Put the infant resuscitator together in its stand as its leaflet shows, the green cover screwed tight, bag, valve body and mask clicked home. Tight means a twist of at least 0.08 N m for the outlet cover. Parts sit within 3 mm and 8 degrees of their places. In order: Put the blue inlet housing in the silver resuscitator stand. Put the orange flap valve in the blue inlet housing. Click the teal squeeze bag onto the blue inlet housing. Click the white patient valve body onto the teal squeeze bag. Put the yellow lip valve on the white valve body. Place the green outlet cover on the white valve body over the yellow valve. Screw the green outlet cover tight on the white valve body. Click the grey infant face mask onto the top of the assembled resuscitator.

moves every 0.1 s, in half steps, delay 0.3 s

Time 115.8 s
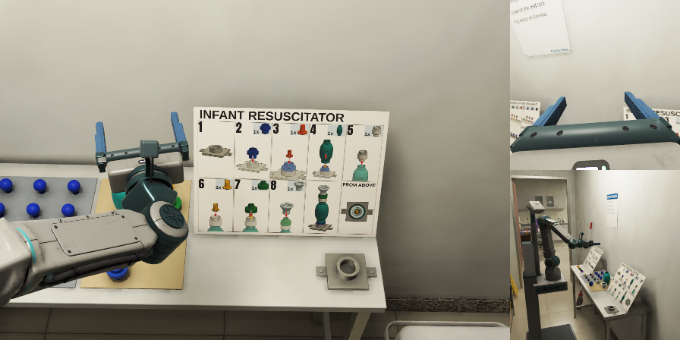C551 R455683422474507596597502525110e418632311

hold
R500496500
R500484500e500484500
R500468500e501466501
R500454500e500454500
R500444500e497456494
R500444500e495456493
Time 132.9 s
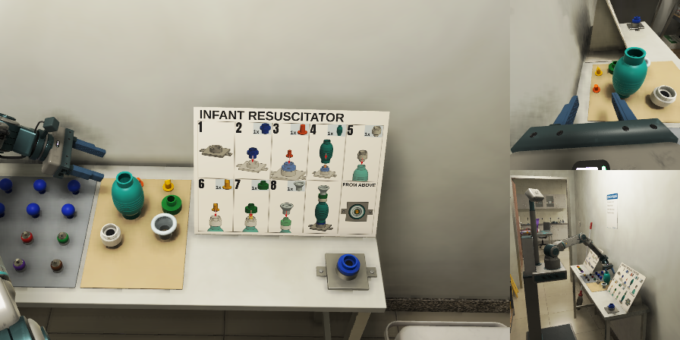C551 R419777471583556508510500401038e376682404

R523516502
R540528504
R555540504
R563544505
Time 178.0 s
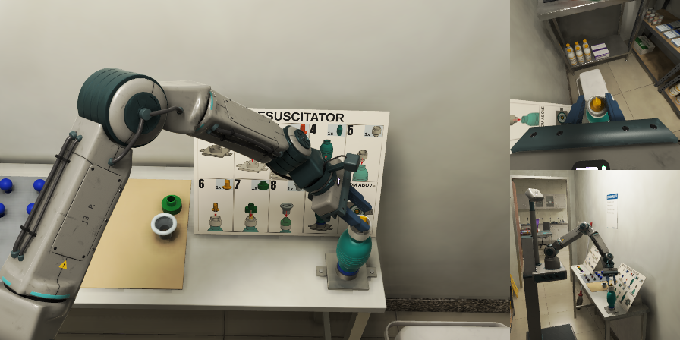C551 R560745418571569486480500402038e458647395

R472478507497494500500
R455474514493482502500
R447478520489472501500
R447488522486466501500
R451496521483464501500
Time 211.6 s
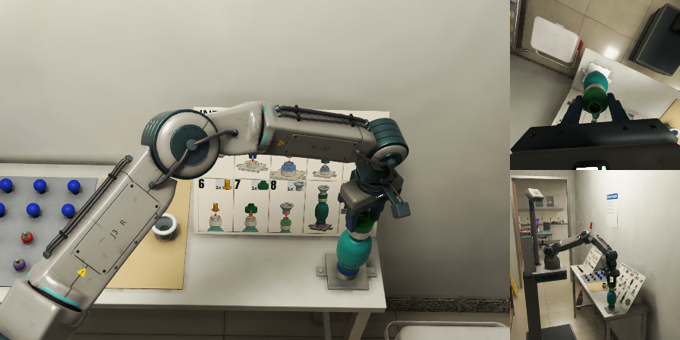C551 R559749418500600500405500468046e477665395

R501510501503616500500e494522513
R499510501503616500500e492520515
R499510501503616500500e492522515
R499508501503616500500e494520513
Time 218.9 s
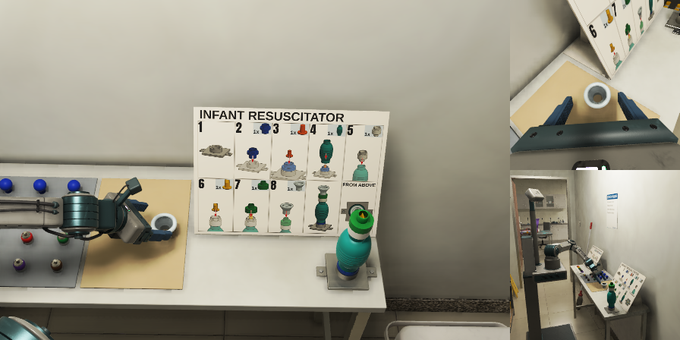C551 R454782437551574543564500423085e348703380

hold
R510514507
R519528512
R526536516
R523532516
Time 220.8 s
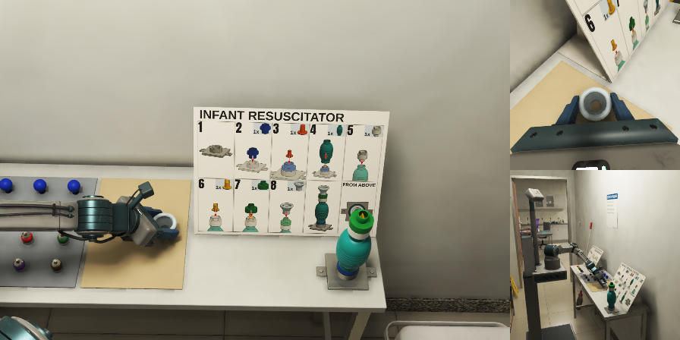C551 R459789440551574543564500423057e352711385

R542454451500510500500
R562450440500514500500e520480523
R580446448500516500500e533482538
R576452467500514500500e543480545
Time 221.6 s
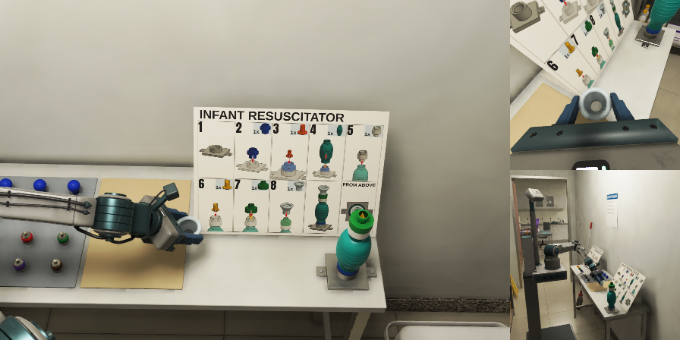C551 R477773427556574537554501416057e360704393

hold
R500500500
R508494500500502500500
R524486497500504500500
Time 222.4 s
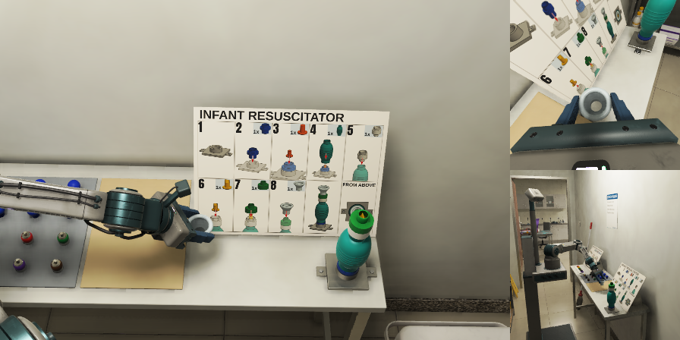C551 R483769427558574534551500414057e365700397

R604438486500518500500e586452545
R604436486501520499500e587448538
R604436486500520497500e588450531
R603436485499518499500e588452525
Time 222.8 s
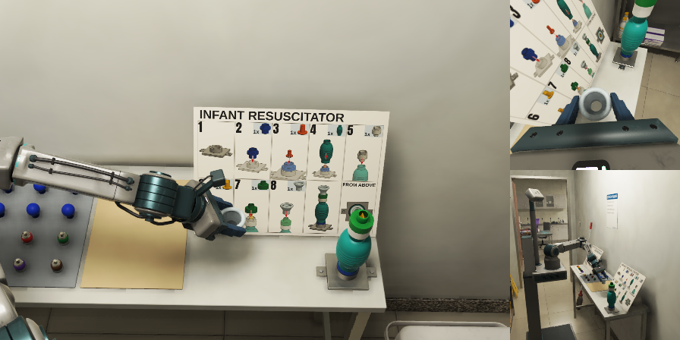C551 R503757424561575527540501408057e381691407

R603436485500518500500e592458521
R601438484500520500500e589462516
R600438482501520499500e587468511
R597438483501518499500e582474507
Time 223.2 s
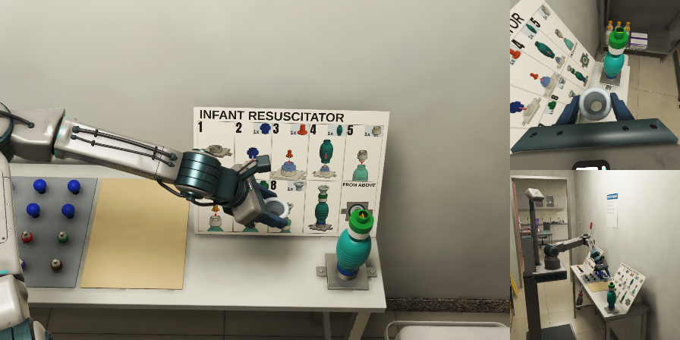C551 R524745422564575518527500404057e399681413

R581446482500514500500e571486505
R559462486500510500500
R532478491500506500500
R514490496
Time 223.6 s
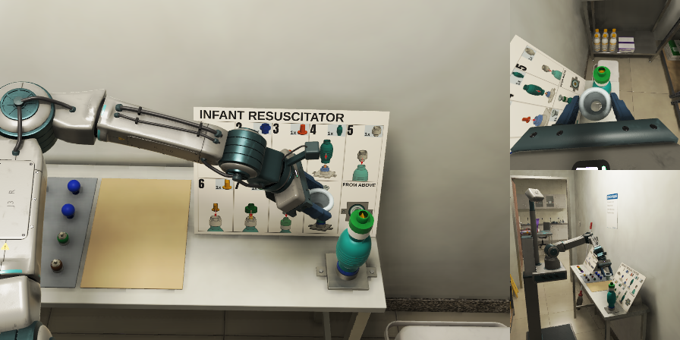C551 R543733418566575510515500401057e416675415

hold
hold
hold
hold
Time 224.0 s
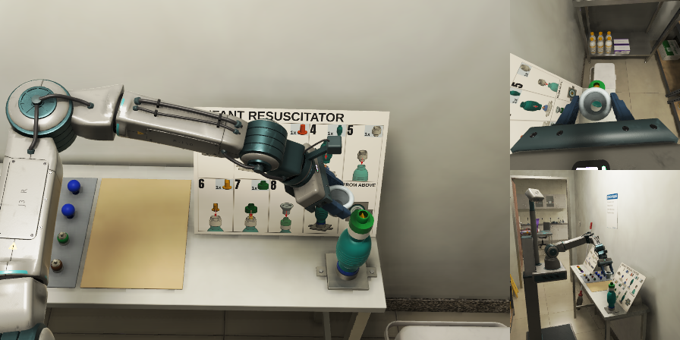C551 R547730417566575508512500401057e420675415

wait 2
R513502501
R527502503
R550506502
R561508504e557516503
R555508502
R538506502500500497500
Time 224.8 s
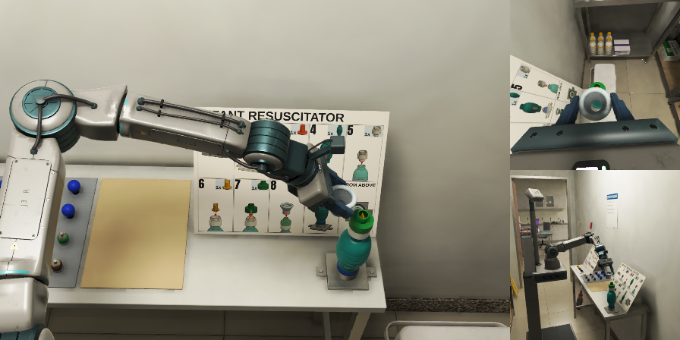C551 R551730417566575508512500401057e426675415

R518502501
hold
hold
hold
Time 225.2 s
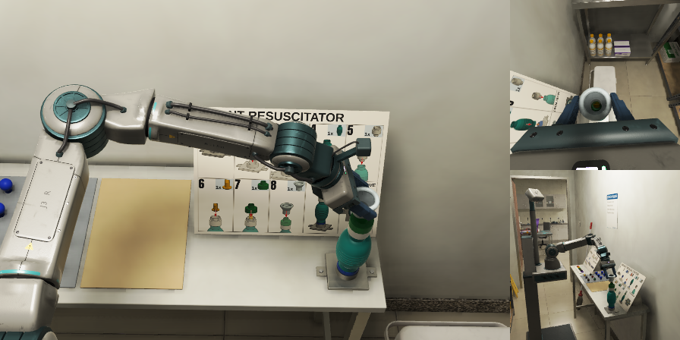C551 R561732418566574508512500401057e434678415

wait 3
R500500500
R501502501
R501508501
R500514500
R500518500
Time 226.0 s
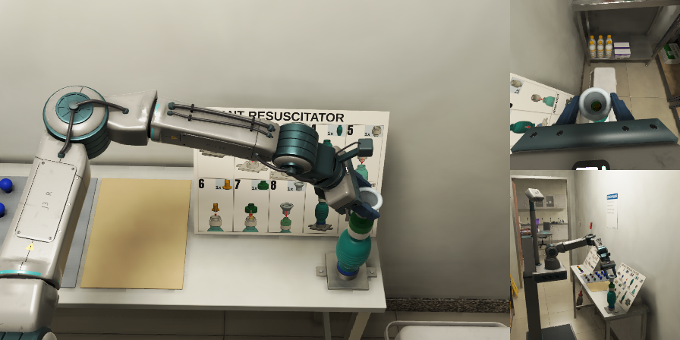C551 R561732418567574508512500401057e434678415

R500522500
R501524501
R501520501
R500504500
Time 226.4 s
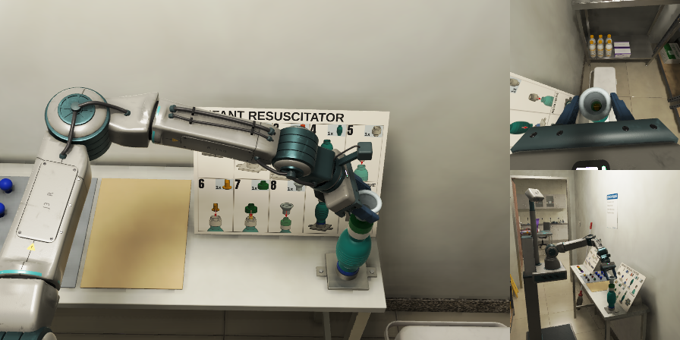C551 R561736418567574508512500401057e434679416

R499490499e497500500
R499488499
hold
hold
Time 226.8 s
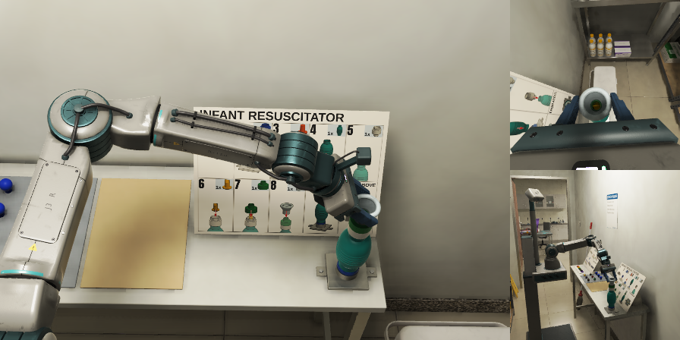C551 R561738418567574508512500401057e434680416

hold
R500504500
R500510500
R500510500
hold
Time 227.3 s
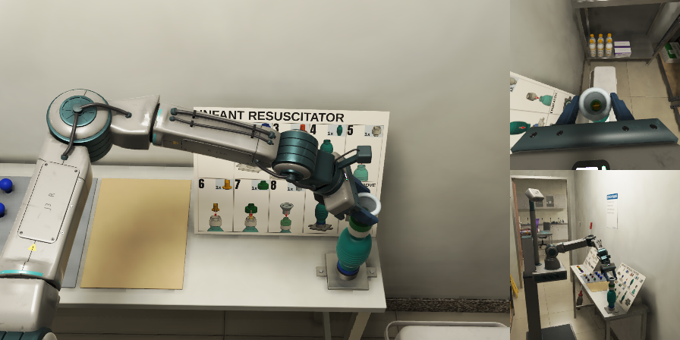C551 R561737418567574508512500401057e434680416

hold
hold
R500500500500500500526
hold
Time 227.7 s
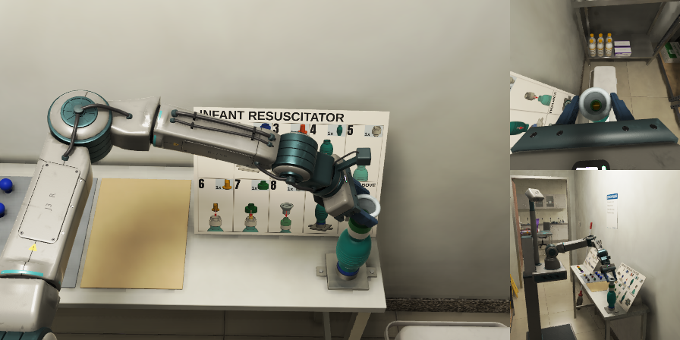C551 R561738418567574508512500401057e434681416

hold
hold
R497498500
R489490498
R476478497
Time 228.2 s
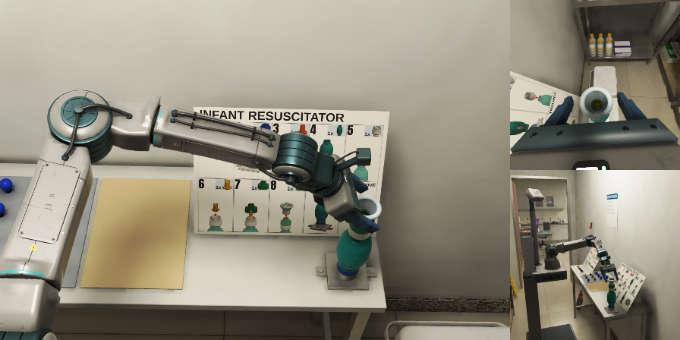C551 R561738418567574508512500401083e434681416

R457458494
R443442491e443466494
R430432491e430462491
R426428489e426462487
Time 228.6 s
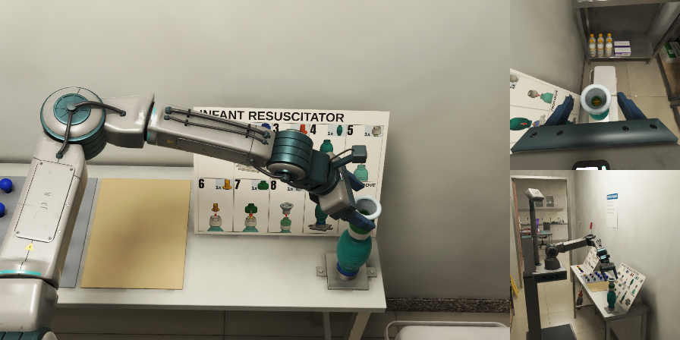C551 R557734417567574508512500401083e429677415

R429430489e427462482
R436436490500502503500e435468482
R453452492e454478485
R470470494
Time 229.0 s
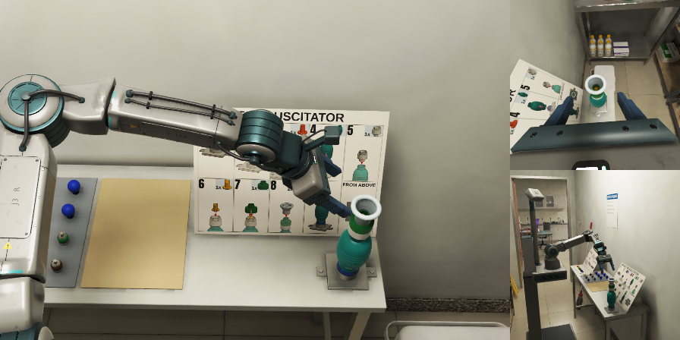C551 R542719416567574509512500401083e414669413

R487486496
hold
hold
hold
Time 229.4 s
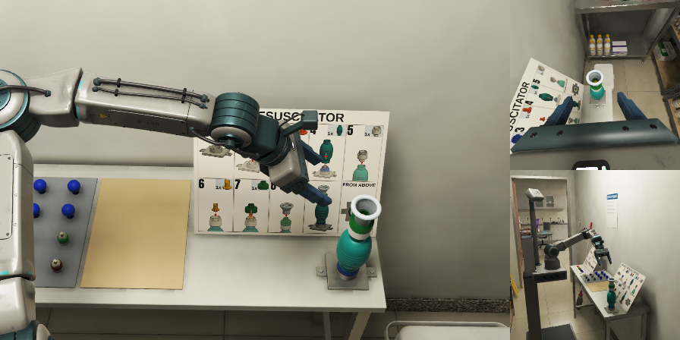C551 R535712415566574508512501401083e407666410

hold
hold
hold
hold
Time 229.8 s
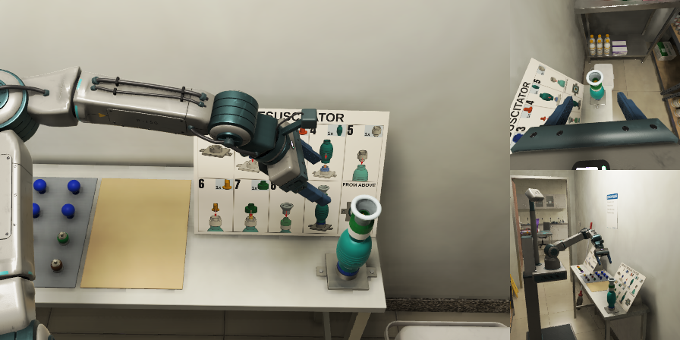C551 R535712415566574508512500401083e408666410

hold
hold
hold
hold
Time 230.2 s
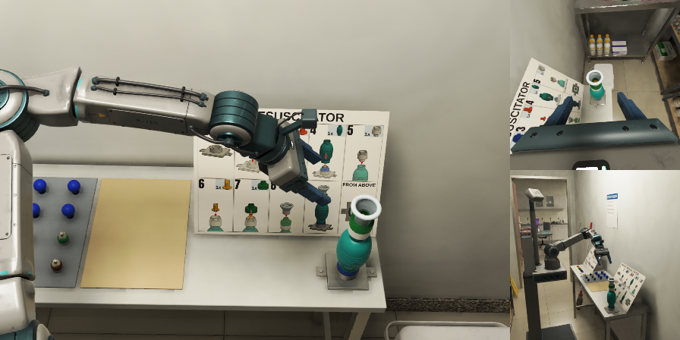C551 R535712415566574508512500401083e408666410

done
